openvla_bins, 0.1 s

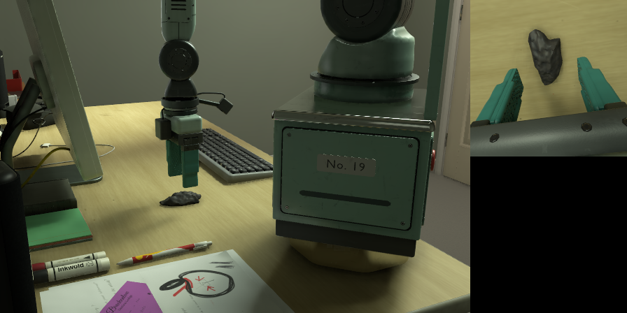R -102 36 1004, 0 96 29, 47 25 -85, 66. Camera 1121, 0 -96 -29

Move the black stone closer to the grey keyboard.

129 135 131 128 128 128 178
